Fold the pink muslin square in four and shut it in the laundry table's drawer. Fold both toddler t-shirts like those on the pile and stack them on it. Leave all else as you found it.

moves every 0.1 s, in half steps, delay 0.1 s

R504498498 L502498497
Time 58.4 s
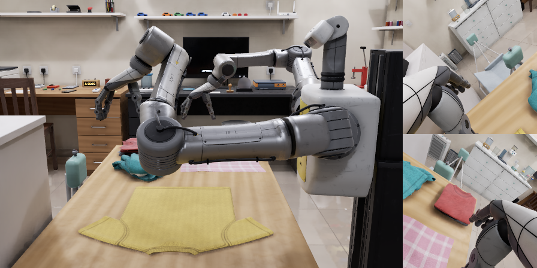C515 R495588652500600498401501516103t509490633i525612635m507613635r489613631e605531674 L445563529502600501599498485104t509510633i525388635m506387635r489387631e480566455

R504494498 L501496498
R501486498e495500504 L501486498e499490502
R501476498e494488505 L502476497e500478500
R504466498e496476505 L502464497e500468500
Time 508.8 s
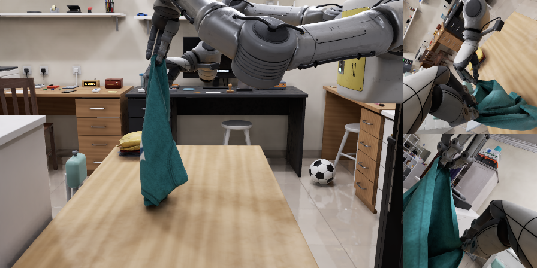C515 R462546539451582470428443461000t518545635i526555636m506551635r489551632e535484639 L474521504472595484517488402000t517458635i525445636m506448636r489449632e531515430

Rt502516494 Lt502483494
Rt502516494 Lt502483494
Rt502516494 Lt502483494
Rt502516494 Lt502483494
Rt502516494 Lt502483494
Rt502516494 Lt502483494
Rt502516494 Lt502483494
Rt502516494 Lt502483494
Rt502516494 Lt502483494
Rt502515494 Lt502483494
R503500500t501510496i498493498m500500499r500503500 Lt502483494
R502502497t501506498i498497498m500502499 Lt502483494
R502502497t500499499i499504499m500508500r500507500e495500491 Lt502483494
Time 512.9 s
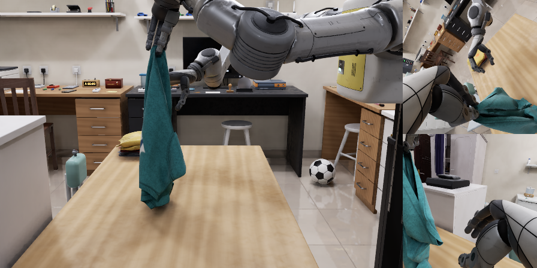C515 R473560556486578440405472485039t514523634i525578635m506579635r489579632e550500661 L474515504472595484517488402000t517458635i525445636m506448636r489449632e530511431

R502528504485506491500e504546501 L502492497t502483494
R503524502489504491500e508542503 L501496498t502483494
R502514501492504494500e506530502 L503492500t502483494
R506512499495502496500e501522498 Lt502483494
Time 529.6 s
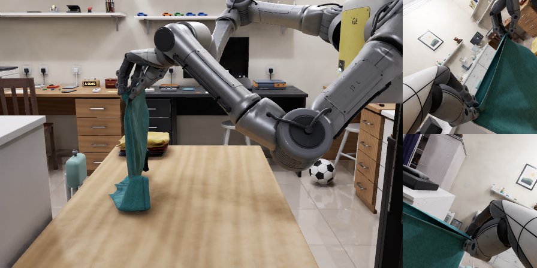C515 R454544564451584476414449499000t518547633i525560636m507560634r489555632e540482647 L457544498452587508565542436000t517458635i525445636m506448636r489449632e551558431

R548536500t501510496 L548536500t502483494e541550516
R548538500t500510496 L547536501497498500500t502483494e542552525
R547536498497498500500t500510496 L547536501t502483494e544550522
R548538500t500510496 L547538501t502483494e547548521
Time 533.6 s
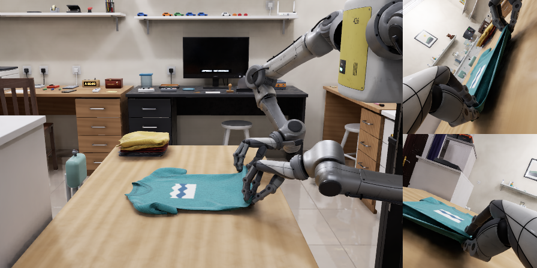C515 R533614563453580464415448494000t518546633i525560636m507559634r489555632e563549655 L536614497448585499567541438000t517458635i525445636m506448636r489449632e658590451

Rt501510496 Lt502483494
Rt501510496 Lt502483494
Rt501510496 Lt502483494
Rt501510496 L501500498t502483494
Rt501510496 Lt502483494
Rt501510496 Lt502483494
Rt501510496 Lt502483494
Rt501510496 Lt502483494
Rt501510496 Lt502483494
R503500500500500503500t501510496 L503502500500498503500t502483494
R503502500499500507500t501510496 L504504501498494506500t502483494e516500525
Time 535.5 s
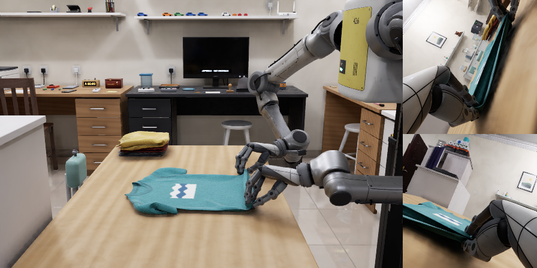C515 R534617563443573463423437495000t518546633i525560636m507559634r489555632e565555653 L537618497437576487568546443000t517458635i525445636m506449635r489449632e666588463

R501498498t501510496 L503500500499500502500t502483494
Rt501510496 Lt502483494
Rt501510496 L501498498t502483494
Rt501510496 Lt502483494
Rt501510496 Lt502483494
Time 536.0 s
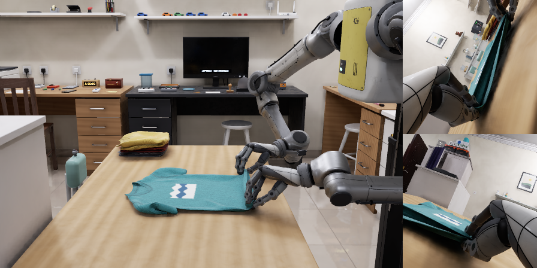C515 R534617563443573463423437495000t518546633i525560636m507559634r489555632e565555652 L537618497437576486568546443000t517458635i525445636m506449635r489449632e667588464

Rt501510496 Lt502483494
Rt500509497 Lt502483494m500504498
R500498500t500505498i499495498m500499500r500503500 L500498500t501489496i498506498m500500499r500497500
R498496499t499498500i499499499m500501500r500506500 L499498502t501493498i499502499m500498499r500496500
R494492498t498490501i500505500m500506501r500509499 L499496502t500500499i499495500m500492500r500492500
R493492499t499493502i500502500m500502501r500505500 L499496502t500498499i500498499m500496500r500496500
R496494499t498491501i500505500m500505501r500506500 L499494502t500500499i500494499m500494500r500495500
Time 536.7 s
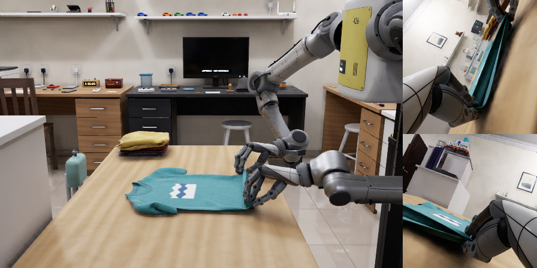C515 R533616562443573463423437495001t517543633i525561635m507561635r489560631e565554653 L537617498436576486568546443000t517459635i525445636m506445635r489444631e666588464

R497496498t499493500i500506500m500506500r500507500 L499496502t500503499i501488497m500493500r500494500
R498496499t499491500i500509500m500509500r500510500 Lt499508499i501480498m500491500r500491500
Rm500507500 Lt498511500i500486500m500490500r500490500
R508496499i500504500 L508498499t498510500m500491500r500490500
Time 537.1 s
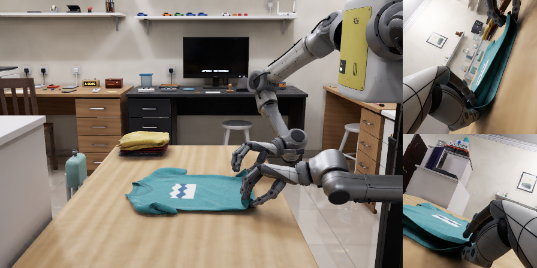C515 R532615562443573463423437495019t516533634i525568635m507569635r489569631e564554653 L536617498437576486568546443011t517462634i525434634m506436635r489436631e666588465

R514496498i500502500 L514496498
R522496502e503504500 L521494499r500497500
R528494504 L527492498
R529494505 L530490498
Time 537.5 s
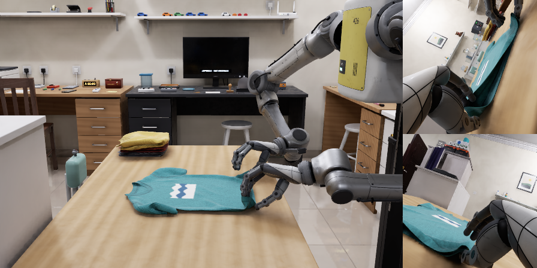C515 R535615563443573463423437495027t515529634i525573635m507573635r489573631e565554653 L538616498437576486568546443028t515471634i525427635m506427635r489427631e668587465

R528494504 L528490497
R522492504 L522492497
R515490504t500498500i500501500m500501500r500501500 L518488496t500501500i500499500m500499500r500498500
R508484506501496498500m500502500r500502500 L511480496501504496500e502496484
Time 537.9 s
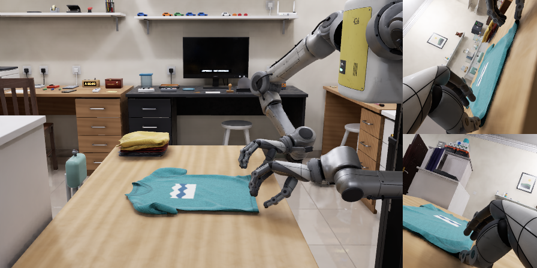C515 R540614564443573463423437495027t515529634i525573635m507573635r489573631e567555654 L544615498437576486568546443028t515472634i525427635m506427635r489427631e673584465

R502476507504492495500m500501500r500501500 L505474494502510491500t500503500i500498500m500497500r500497500e490502474
R499464507505486491500t500498500i500502500m500502500r500502500e493446532 L502464491503516487500e476508469
R499456507505482486500t500499500e500434546 L500456490504520482500t500503500i500497500m500497500r500498500e462514460
R499450507505478486500t500497500i500503500m500503500r500503500 L500454490503522480500e447520451
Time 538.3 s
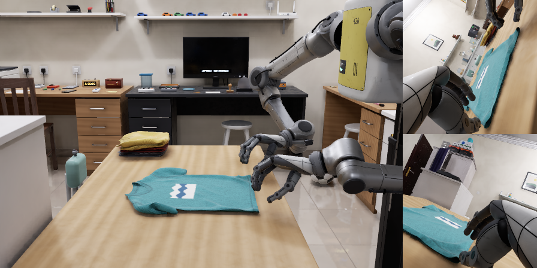C515 R541609565447576461421440489031t515527634i525574635m507574635r489575631e566549659 L545609497440580491566543439033t515474634i525425635m506425635r489424631e672584460

R501450508505478486500t500499500i500501500m500501500r500501500 L499458492503522480500t500502500i500497500m500498500r500498500e438522449
R499458507507482488500t499497500i500503500m500503500r500503500e500430533 L499464492502520481500t500502500m500498500r500498500e439518458
R502470504505488491500e509450527 L501472493501516486500e449512468
R503482502501492496500e506474515 L502484497e471506482
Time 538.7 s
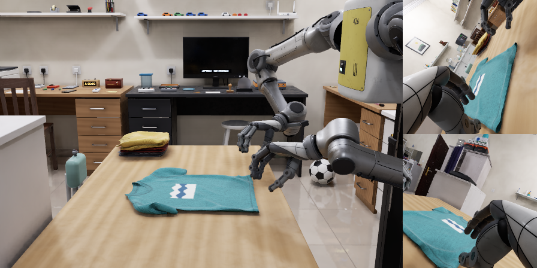C515 R541600566461582459418449475035t514525634i525577635m507577635r489577631e566533667 L545601495451587501562535429038t514476634i525422635m506422635r489422631e661588450

hold
R501498498500500500500
hold
hold
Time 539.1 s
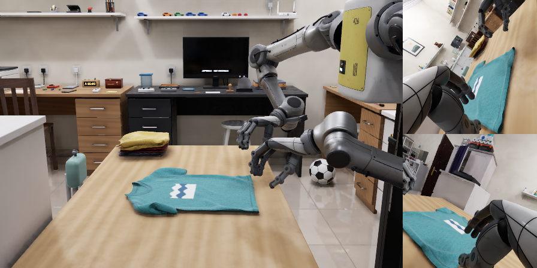C515 R541598567464583458418450472039t514523634i525579635m507579635r489579631e567529669 L545599495454589503560533427039t514477634i525422635m506421635r489421631e658589448

L501498498
L501498498
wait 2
R497496490501494498500t500499500i500501500m500501500r500501500 L486496499500504497500t500501500i500499500m500499500r500499500
R492492484505490496500 L470492499499510494500t500502500m500498500r500498500
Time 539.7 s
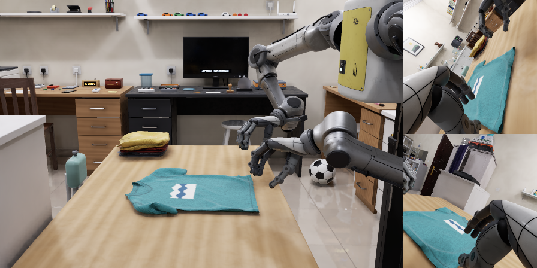C515 R541598566464583458418451472039t514523634i525579635m507579635r489579631e567530669 L545599495455589503560533427039t514477634i525421635m506421635r489421631e658589448

R486490479506486495500t500498500i500501500m500501500r500501500 L457490500499512494500
R484490475506484495500t500499500 L453490502499514494500t500502500i500498500e412514472
R484490472508482493500t500498500i500501500m500501500r500501500 L448484502498514493500r500499500e399510470
R485488471508480493500t500499500 L442482503498516493500t500502500m500499500r500499500e390506472
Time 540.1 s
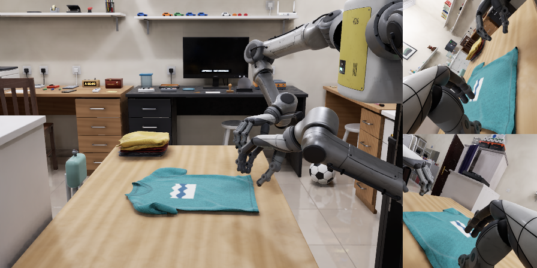C515 R538597561472587458420455461041t514522634i525580635m507580635r489580631e562525667 L536597496459591506554530421043t514479634i525420635m506419635r489419631e642592444

R485486471509480495500t500498500i500502500m500502500r500502500 L439482500498518493500r500499500e387502473
R483486469511478493500t500499500i500501500m500501500r500501500 L436482501499518492500i500499500m500498500r500499500e387496476
R485486468511478493500t500498500i500502500m500502500r500502500 L435484502499518492500m500499500r500499500
R487486465509478495500t500499500i500501500m500501500r500501500 L434486504498518493500t500501500i500498500m500499500r500498500
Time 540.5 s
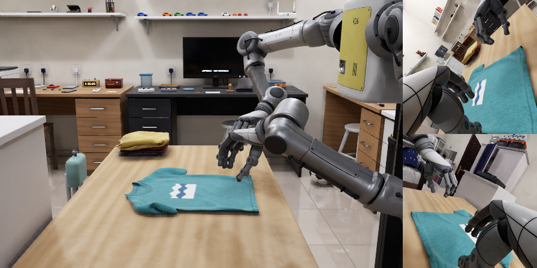C515 R535595555483591461425463445045t514520634i525581636m507581636r489582631e554517663 L522594496465593510545526415046t514480634i525418635m506418635r489418631e619593438

R490488464509478495500t500498500i500502500m500502500r500502500e457460464 L432488506498518493500m500499500
R490490464509476495500t500499500i500501500m500501500r500501500 L434490507496518492500t500502500
R491492463511478496500t500499500i500501500r500501500 L437492506496518492500m500499500r500499500
R494494462511478499500t500499500 L438494508498516493500i500499500m500499500r500499500
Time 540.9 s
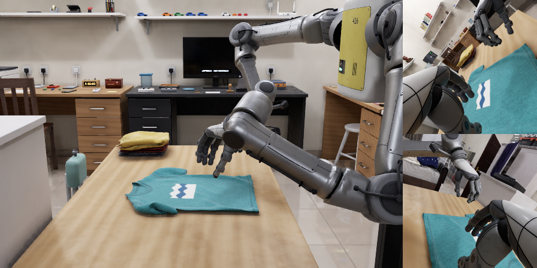C515 R533594547493594466434470431048t513519634i525583636m507583636r489584631e546509656 L507592498473596512534521408048t513481634i525417635m506417635r489416631e597589436

R496496459510478500500i500501500m500501500r500501500 L440496509496516495500
R499498456510476500500e457472441 L442498513495516494500t500501500m500499500r500499500
R499502449512476501500t500499500i500501500r500501500 L439502516495516494500
R499502443513474503500r500501500 L437506519495516494500i500499500m500499500r500499500
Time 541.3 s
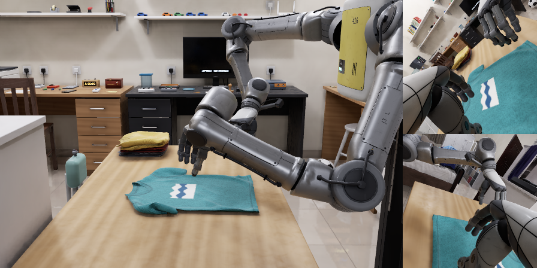C515 R532594538498596473447476419049t513518634i525584636m507584636r489584631e537503645 L494592500480597512524517404050t513482634i525416635m506416635r489415631e580583437

R498504440514474501500t500499500i500501500m500501500r500501500 L434508520494518495500
R501504440514472501500e459466410 L434508520492518494500t500501501m500499500r500499500
R501506440513472503500t500499500i500501500r500501500e464470409 L434508522492516494500
R500506439512474504500e470474411 L437508522491516495500t500501500i500499500m500499500r500499500
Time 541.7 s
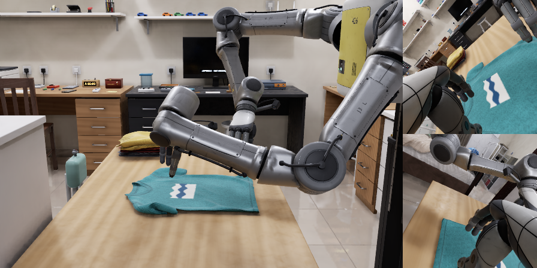C515 R532596525502599483465485408051t513517634i525585635m507585636r489585631e527497627 L480594504487599510511511401052t513483634i525415635m506415635r489414631e562575443

R501504440510476503500t500499500i500501500m499501500r500501500e478480412 L442508523491516495500
R503506444512476501500e483484421 L444510523492514497500t500501500m500499500r500499500
R502506448512478501500t500499500i500501500m500501500r500501500e488488427 L448510521494512498500i500499500
R501504453509480502500t500499500e492492435 L456508517494510498500t500501500m500499500r500499500
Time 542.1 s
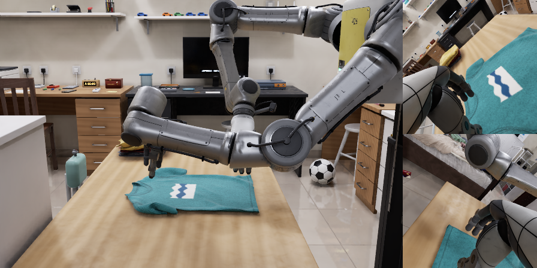C515 R532598512502600492482493402053t513516634i525585635m506586636r489586631e522491608 L467597508492600505500506400054t513484634i525415635m506414635r489414631e547565451

R501502463506484502500t500499500i500501500m500501500r500501500 L466504514494510498500
R502502474504490501500 L474502510496508499500
R503500487502494501500 L485500506
hold
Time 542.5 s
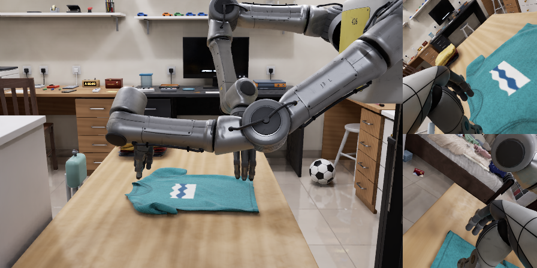C515 R533599505502600497493497400054t513516634i525586635m506587636r489587631e521489596 L459599511495600503494503400055t513485634i525414635m506413635r489413631e538555459

L503498502
R502498501 L503498502
hold
hold
hold
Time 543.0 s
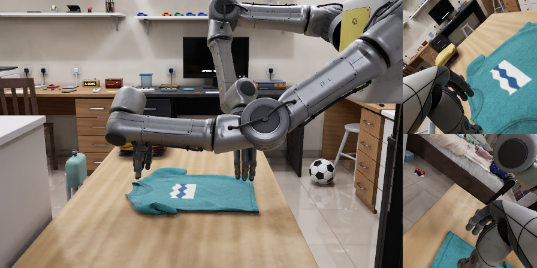C515 R532599505502600497493497400054t513516634i525586635m506587636r489587631e521489595 L459599511494600503494502400055t513485634i525414635m506413635r489413631e537555459

R500498503 L503496502
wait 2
L502498501
hold
R502504501 L502502501
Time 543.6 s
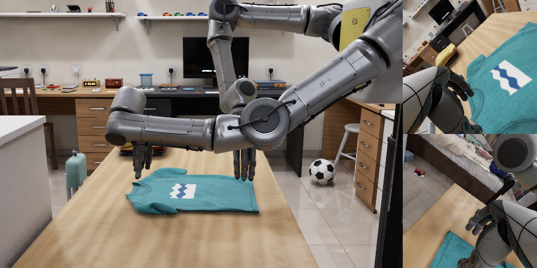C515 R532599505502600497493497400054t513516634i525586635m506587636r489587631e521489596 L459599511494600503494502400055t513485634i525414635m506413635r489413631e537555459

R502516501e500520500 L503514500e494510508
R504534501e500538500 L503532500e495528506
R503546500e499552502 L503546502e495538506
R502548501e499554504 L502546501e495536506
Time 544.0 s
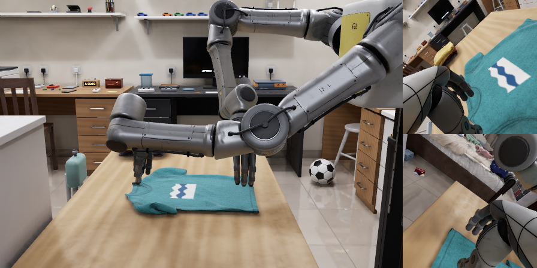C515 R532604505502600497493497400054t513516634i525586635m506587636r489587631e521493595 L459604511494600503494502400055t513485634i525414635m506413635r489413631e537558460

R502540501e499548504 L502540501e495534506
R502534501e500542503 L503534500e495534506
R503524500e500532503 L504524501e495532504
Re500518503 Le493516502
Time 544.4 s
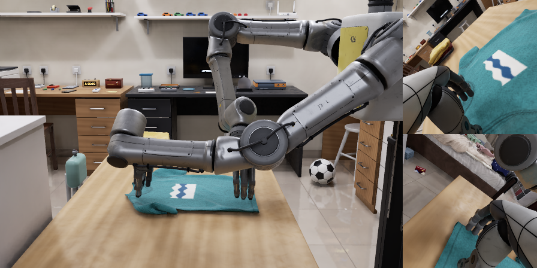C515 R532613505502600497493497400054t513516634i525586635m506587636r489587631e521503595 L459613511494600503494502400055t513485634i525414635m506413635r489413631e538567460

hold
hold
R503500502
hold
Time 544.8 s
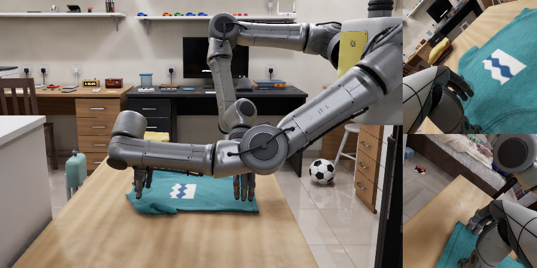C515 R532614505502600497493497400054t513516634i525586635m506587636r489587631e521504595 L459613511494600503494502400055t513485634i525414635m506413635r489413631e537570459

R502502501 L502502501
R502510501 L502510501498500499500
R503520502 L502516501
R503526502 L502522501
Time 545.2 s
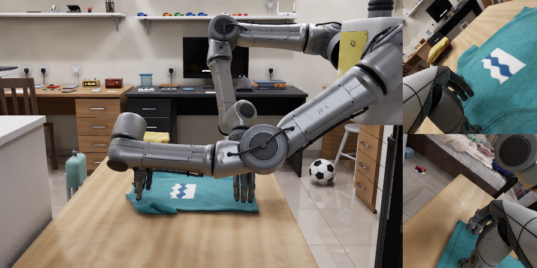C515 R532615505502600497493497400054t513516634i525586635m506587636r489587631e521505595 L459615511495600502494502400055t513485634i525414635m506413635r489413631e537569460

R503528500 L502524501
R503522500 L502520501
R503514500 L503512502
L503504502
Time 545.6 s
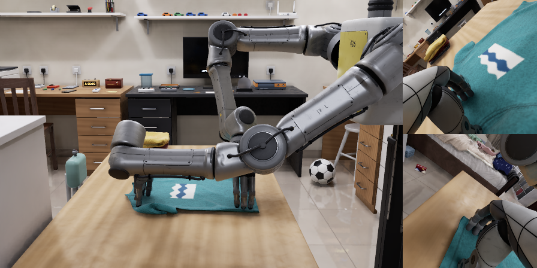C515 R532620505502600497493497400055t513515634i525586635m506587636r489587631e521510595 L458620511495600502494502400055t513485634i525414635m506413635r489413631e537570461

R503510502500500500500t500503500i500497500m500497500r500498500 L502504501t500497500i500502500m500503500r500502500
R504510505t500502500i500499500m500499500r500494500 Lt500498500i500500501m500501500r500505500
R502510507t500508499i499496499m500497499r500494500 L502504504t500492499i500503500m500502499r500506500
R503508510t501513499i499493499m500496499r500495500 L503504510t501486499i500506500m500503500
